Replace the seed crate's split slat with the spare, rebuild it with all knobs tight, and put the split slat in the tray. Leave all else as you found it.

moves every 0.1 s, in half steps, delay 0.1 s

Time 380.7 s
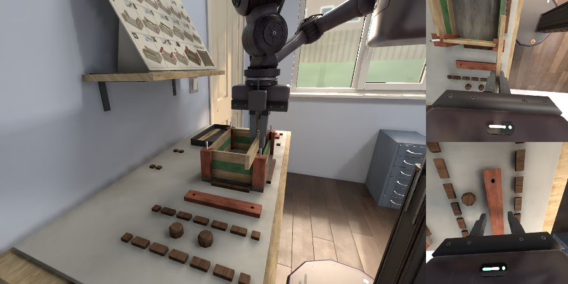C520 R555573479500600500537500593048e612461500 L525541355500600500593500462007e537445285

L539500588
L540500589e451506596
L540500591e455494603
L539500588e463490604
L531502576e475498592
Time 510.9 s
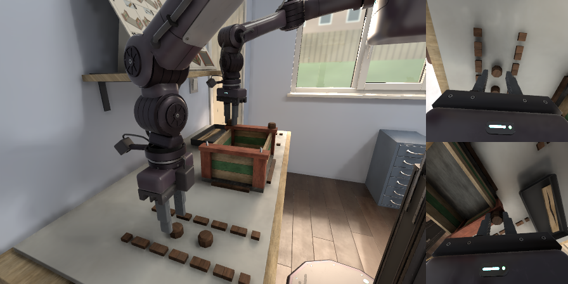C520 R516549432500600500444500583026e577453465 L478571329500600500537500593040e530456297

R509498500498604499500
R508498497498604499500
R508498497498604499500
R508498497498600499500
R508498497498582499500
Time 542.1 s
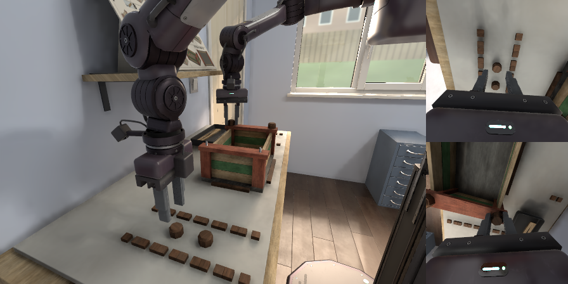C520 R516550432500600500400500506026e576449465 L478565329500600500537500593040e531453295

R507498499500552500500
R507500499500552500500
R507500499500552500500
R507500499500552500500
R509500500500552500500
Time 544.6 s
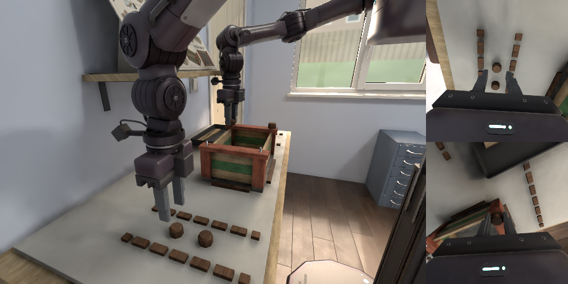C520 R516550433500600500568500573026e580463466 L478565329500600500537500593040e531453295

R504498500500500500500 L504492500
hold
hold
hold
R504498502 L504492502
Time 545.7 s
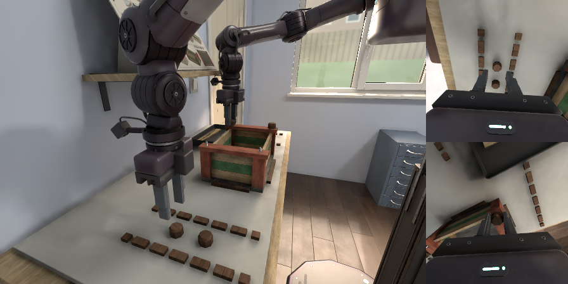C520 R516550433500600500569500573026e580464465 L478563329500600500537500593040e531452294

hold
hold
R507498499
R509500495
R509502495500486500500
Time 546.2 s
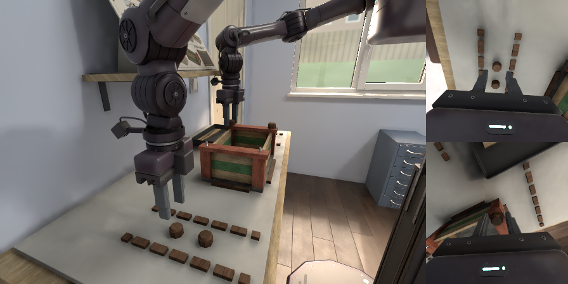C520 R516550433500600500569500573038e580464466 L478563329500600500537500593040e531452294

R506500496500464500500
R505498498500438500500
R504498500500416500500
R504498502500416500500
R504500502500432500500
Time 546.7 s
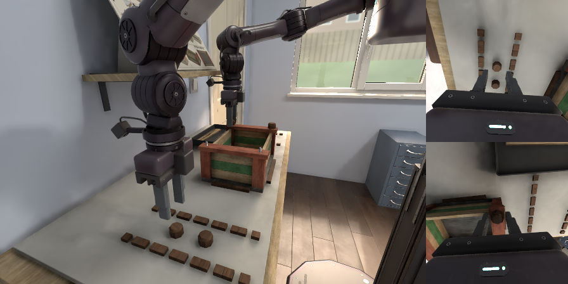C520 R517550432500600500531500595038e579462466 L478563329500600500537500593040e531452294

R504500502500458500500
R504500502500484500500
hold
hold
R506500501500500500462
hold
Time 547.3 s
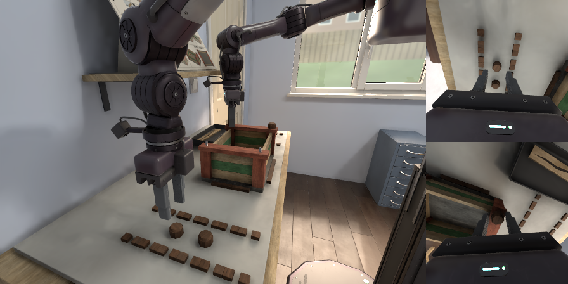C520 R516550432500600500497500600038e579460465 L478563329500600500537500593040e531452294

hold
hold
hold
R504500502
hold
hold
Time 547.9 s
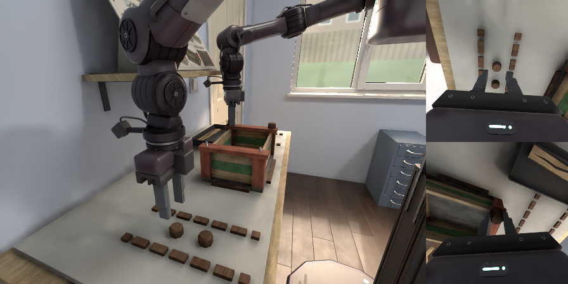C520 R516550433500600501497499600026e579460465 L478563329500600500537500593040e531452294

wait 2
R503500497497510501500
R503500497497520501500
R503500497497524501500
R503500497497524501500
R503500497497516501500
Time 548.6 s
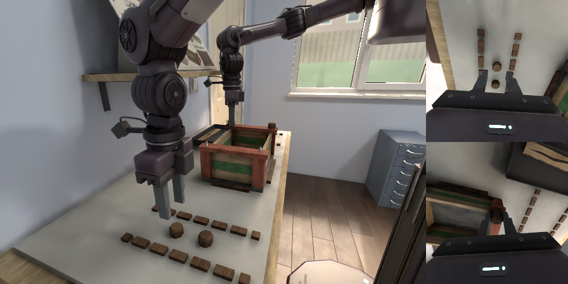C520 R516550433500600500510500599026e579461466 L478563329500600500537500593040e531452294

hold
hold
R503500497499510502500
R503500497499518502500
R503500497498522499500e497498492
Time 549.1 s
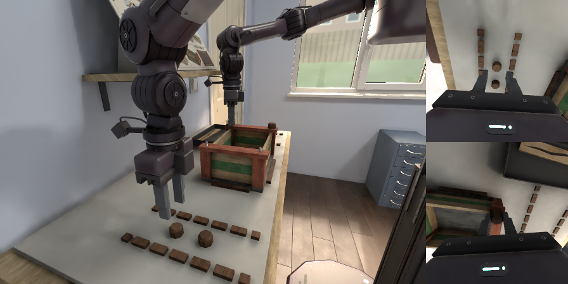C520 R516550433500600500518500598026e579462466 L478563329500600500537500593040e531452294

R505500498498522499500
hold
R505500498499506502500
hold
hold
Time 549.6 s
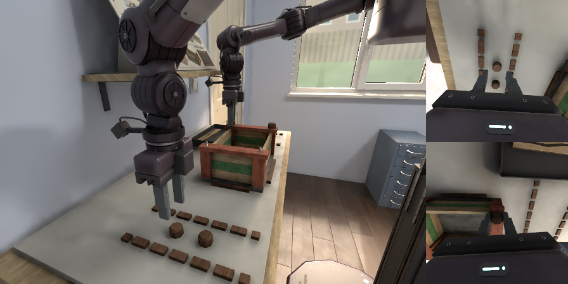C520 R516550433500600500528500596026e579461466 L478563329500600500537500593040e531452294

R504498500500500500500 L504494502
hold
hold
hold
L503494499
hold
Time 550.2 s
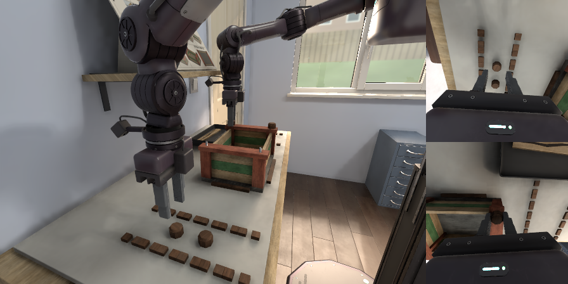C520 R516550433500600500528500596026e579461466 L478563329500600500537500593040e531452294

hold
hold
R504498502500500500515
R504498502500500500514
hold
L504498502
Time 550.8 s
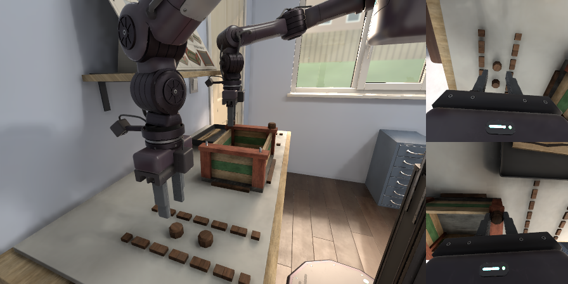C520 R516550433500600500528500596036e579461466 L478562329500600500537500593040e531452294

hold
hold
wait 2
R504494500500502500500
R504490500
hold
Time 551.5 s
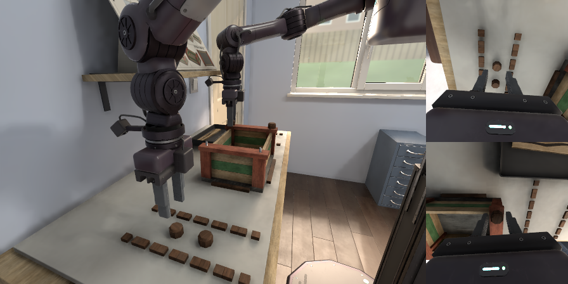C520 R516550433500600500529500596040e579461466 L478562329500600500537500593040e531452294

hold
hold
R503494499
R503490499e495488496
R506480501e495476502
R512470508500500500520e498470510
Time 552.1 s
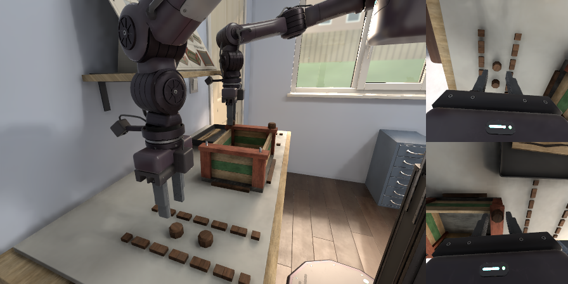C520 R516548432500600500529500596040e579460466 L478562329500600500537500593040e531452294

R525470518e508468526
R541478530e518470541
R555484543e528466555
R563488549e537472559
R568490549e544478558
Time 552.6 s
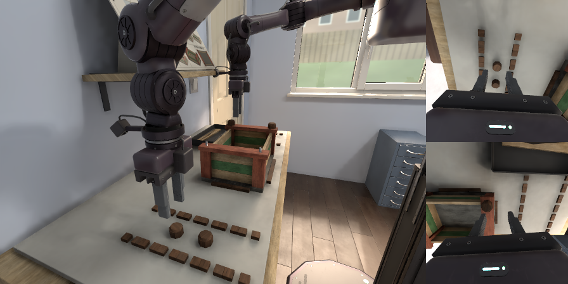C520 R524542438500600500529500596055e583451477 L478562329500600500537500593040e531452294

R569490547e546472554
R569492545e548478549
R567492542e550488545
R567494542e553494542
R567494542e557494539
